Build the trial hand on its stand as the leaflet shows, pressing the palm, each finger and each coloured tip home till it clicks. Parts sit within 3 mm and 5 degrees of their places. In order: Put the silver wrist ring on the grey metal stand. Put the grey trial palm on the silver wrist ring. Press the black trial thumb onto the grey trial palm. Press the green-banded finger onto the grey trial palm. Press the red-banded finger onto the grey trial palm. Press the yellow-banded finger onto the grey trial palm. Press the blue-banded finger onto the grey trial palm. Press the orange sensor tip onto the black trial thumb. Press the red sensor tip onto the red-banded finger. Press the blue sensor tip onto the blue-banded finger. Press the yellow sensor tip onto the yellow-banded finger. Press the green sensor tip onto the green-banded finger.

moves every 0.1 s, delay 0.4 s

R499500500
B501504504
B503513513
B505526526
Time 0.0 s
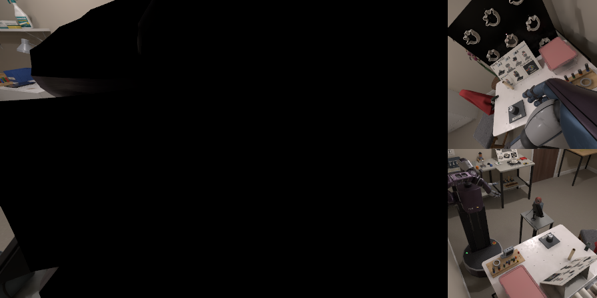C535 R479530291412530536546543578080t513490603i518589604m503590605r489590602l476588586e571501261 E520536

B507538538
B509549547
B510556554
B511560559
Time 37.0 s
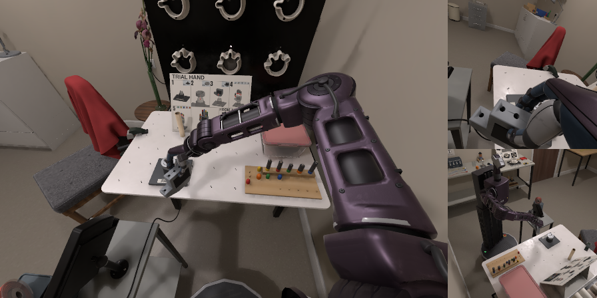C546 R462613334477594474425500567025t512519604i520556605m506557605r491536547l482535543e549544320 E486546

R487493516500520500500
R486493516500520500500
R486493517501520500500e476500500
R486493517501520500500e475499499
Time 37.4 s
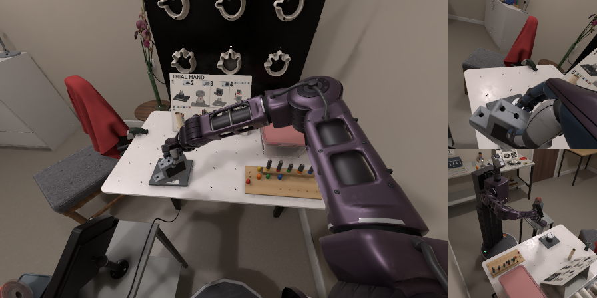C546 R457611341472594481444500583025t512519604i520556606m506557605r491536547l482535543e546546320 E486546

R486493517501520500500e473500498
R487495517500520500500e472501497
R487496517500519500500
R487499516501516500500
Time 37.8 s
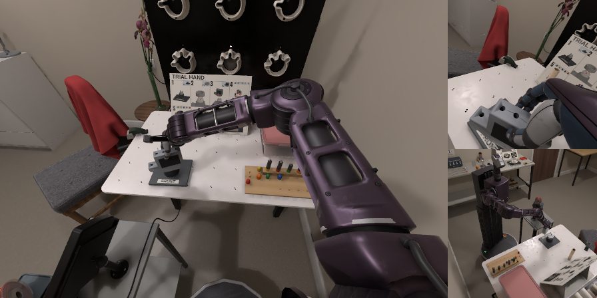C546 R450608350467594491474500597025t513519604i520556606m506557605r491536547l482535543e535547320 E486546

R489503513501513500500
R493503507
hold
hold
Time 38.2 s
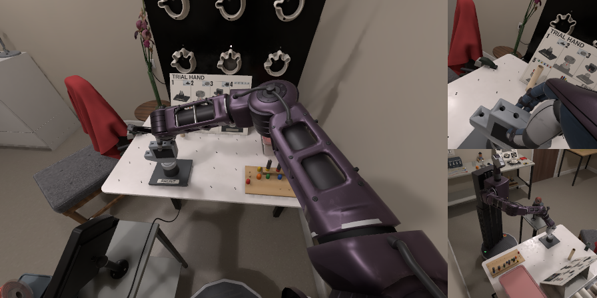C546 R445607357466594500500501600025t513519604i520556606m506557605r491536547l482535543e524548318 E486546

R500498499500501500500
hold
hold
R500501499501499500500
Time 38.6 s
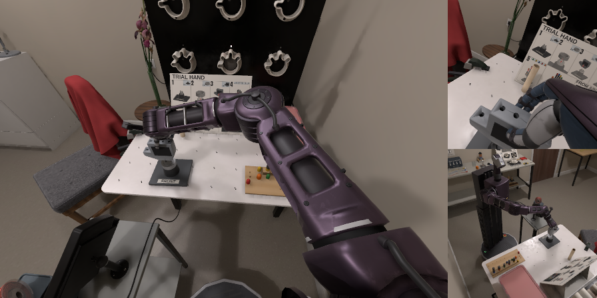C546 R443608359466594502506500600025t513519604i520556606m506557605r491536547l482535543e521550317 E486546

R500504499
R500506499500499500500
R499506499
R500506499
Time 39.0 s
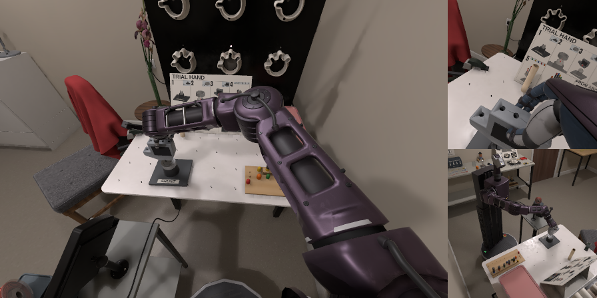C546 R443608360466594502507500600025t513519604i520556606m506557605r491536547l482535543e521550317 E486546

R500506499
R500504499
hold
hold
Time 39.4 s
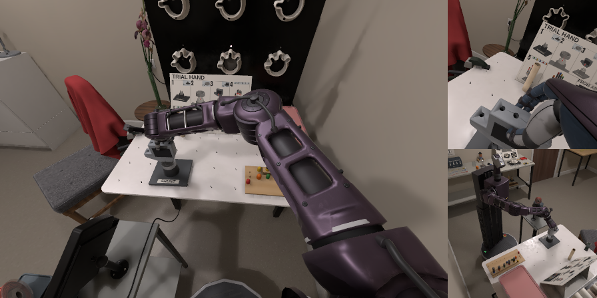C546 R443611360466594502506500600025t513519604i520556606m506557605r491536547l482535543e520552318 E486546

hold
Rt501516496m499493498
hold
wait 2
R500502499t502523493i499488497m500490496
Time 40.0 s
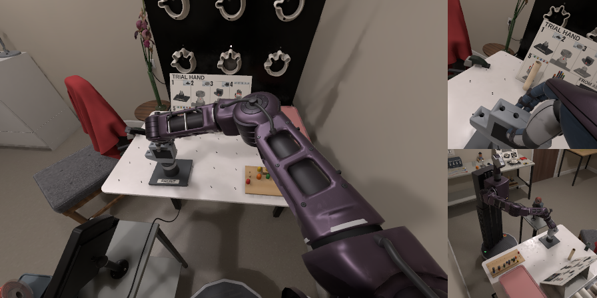C546 R443613360466594502506500600025t513519604i520556606m506557605r491536547l482535543e520553318 E486546

R500506499t503527491i498486496m500488495
R500509499t503528491i498485496m499487495
R500509499t503528490
R500512499
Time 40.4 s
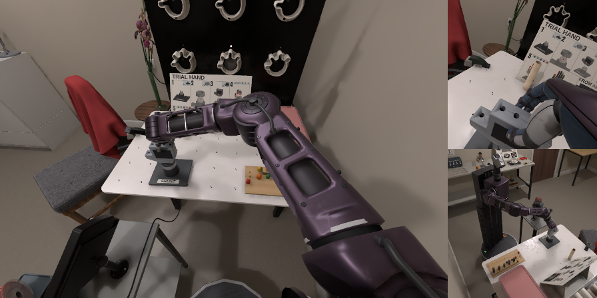C546 R443613360466594502506500600025t512519604i520556606m505557605r491536547l482535543e520553318 E486546

R499515499e497506500
R499515499i497484495m500487495e496506499
Re497506500
R499509499
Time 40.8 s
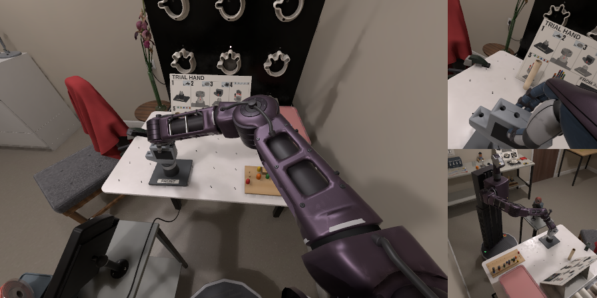C546 R443615361465594503506499600024t513520604i521556606m504557605r491536547l482535543e520555318 E486546

R499503499
R499500499
R499497499
R499497499
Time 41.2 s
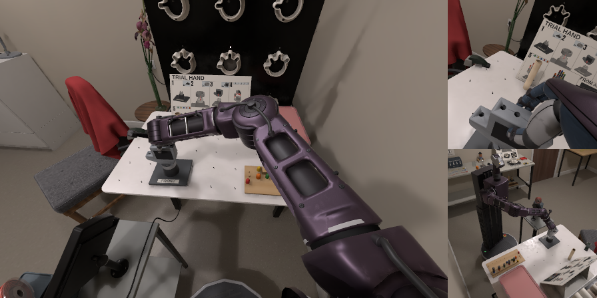C546 R443615361465594503506499600024t513520604i521556606m505557605r491536547l482535543e520554319 E486546

hold
hold
Rt502515497i499492498m500493498
R499499499t501500500i500499500m500499500
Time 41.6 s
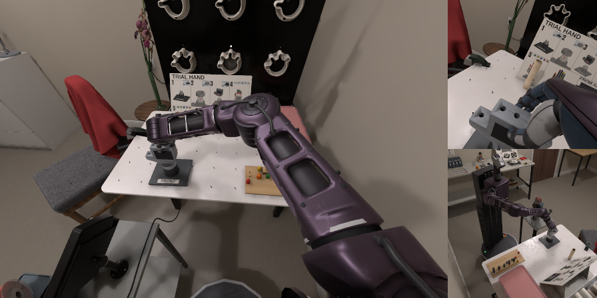C546 R444614360466594502506500600024t512519604i520556606m504557605r491536547l482535543e520553318 E486546

Rt500498500i500502500m500502500
Rt500497500i500504500m500504500
Rt501494499i500510499m500508499r500500501l500500501
R500500499t501495500i500508499m501507500r501497503l500499504
Rt501499500i500504499m501503500r500498505
Rr500499503
Rr500500502l501498503
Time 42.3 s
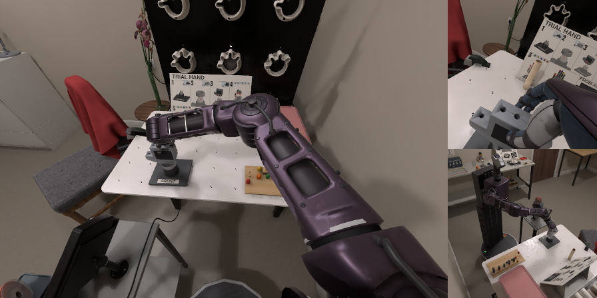C546 R443614360466594502506500600030t511516604i520559606m504560606r491536547l482535543e520553318 E486546

Ri500499500r500501503l501499503
R500493498t500501500r500501503
R501479499r500501503e502485500
R512470499500499500500r500500502l500500501e516477502
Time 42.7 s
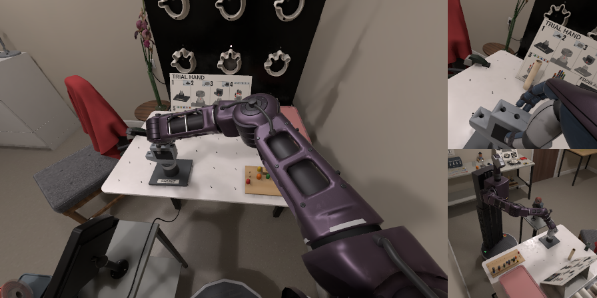C546 R443614360466594502506500600038t512514604i520565605m505564605r492534551l482533547e520553318 E486546

R531471499500496499500e536477505
R547479499500494498500e551480505
R555488500500492498500e557487503
R556495500500492498500e558491499
R556500499500492498500e557495495
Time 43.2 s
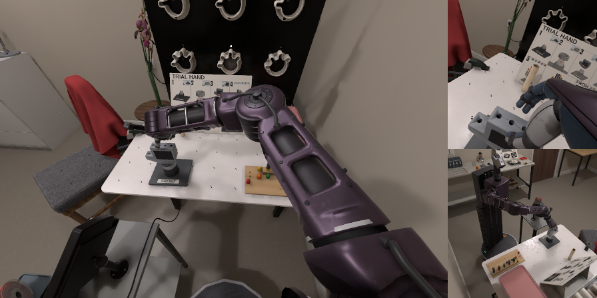C546 R447606360466594502505500600037t513515604i520564605m505564605r492534555l482533550e528546319 E486546

R555502498499492498500e553498492
R555504499499491497500e553500488
R555505499500491497500e551502485
R556507499500492498500e548502482
